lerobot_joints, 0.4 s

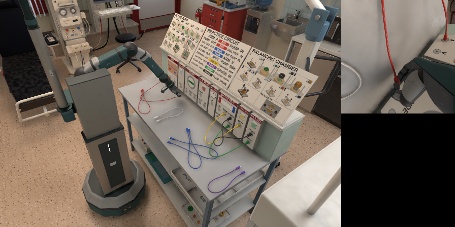R joints 97 64 82 -3 -96, -61 -676 908, -66 -46 -59, 75 -39 -53, 2, tips 18 34 106, 19 57 108, 7 45 62. Torso joints 772. Base. Camera -1289 194 1978, 65 -41 -64, -53 -85 0
{"j1.pos": 97.2, "j2.pos": 63.6, "j3.pos": 81.7, "j4.pos": -2.7, "j5.pos": -96.4, "grip.pos": 3, "thumb_x.pos": 18.1, "thumb_y.pos": 33.8, "thumb_z.pos": 106.4, "index_x.pos": 19.4, "index_y.pos": 57.4, "index_z.pos": 108.4, "middle_x.pos": 6.8, "middle_y.pos": 45.0, "middle_z.pos": 62.1, "t1.pos": 771.5, "forward.pos": 0.0, "left.pos": 0.0, "turn_left.pos": 0.0}

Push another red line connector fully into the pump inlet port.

{"j1.pos": 95.4, "j2.pos": 64.5, "j3.pos": 76.5, "j4.pos": 6.4, "j5.pos": -110.6, "grip.pos": 1, "thumb_x.pos": 18.2, "thumb_y.pos": 41.8, "thumb_z.pos": 102.5, "index_x.pos": 20.5, "index_y.pos": 48.5, "index_z.pos": 102.4, "middle_x.pos": 6.8, "middle_y.pos": 45.1, "middle_z.pos": 62.1, "t1.pos": 771.5, "forward.pos": 0.3, "left.pos": 0.0, "turn_left.pos": 0.0}
